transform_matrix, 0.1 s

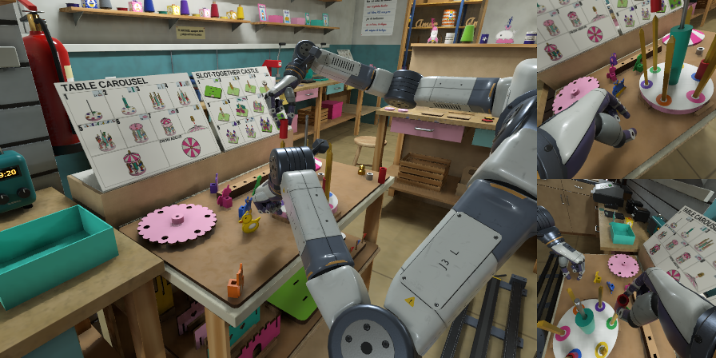R 650 -2 260, -32 20 -93, 51 86 1, 10, tips 15 28 124, 15 61 126, 7 45 62, -10 42 56, -22 42 51. L 504 188 88, -6 -36 -93, -98 18 0, 11, tips 15 -28 125, 15 -65 126, 6 -43 74, -10 -40 66, -22 -39 59. Base. Camera 106 754 471, 57 -72 -39, -78 -62 0
right matrix: -0.802 0.505 -0.320 0.650 0.466 0.863 0.195 -0.002 0.374 0.007 -0.927 0.260; gripper: 0.010; thumb: 0.015 0.028 0.124; index: 0.015 0.061 0.126; middle: 0.007 0.045 0.062; ring: -0.010 0.042 0.056; little: -0.022 0.042 0.051
left matrix: -0.171 -0.983 -0.064 0.504 -0.913 0.183 -0.365 0.188 0.370 -0.004 -0.929 0.088; gripper: 0.011; thumb: 0.015 -0.028 0.125; index: 0.015 -0.065 0.126; middle: 0.006 -0.043 0.074; ring: -0.010 -0.040 0.066; little: -0.022 -0.039 0.059
base: 0.000 0.000 0.000

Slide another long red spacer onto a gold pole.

right matrix: -0.800 0.505 -0.325 0.652 0.464 0.863 0.201 -0.002 0.382 0.010 -0.924 0.254; gripper: 0.000; thumb: 0.016 0.040 0.121; index: 0.017 0.050 0.122; little: -0.021 0.041 0.051
left middle: 0.006 -0.043 0.075; little: -0.021 -0.039 0.059
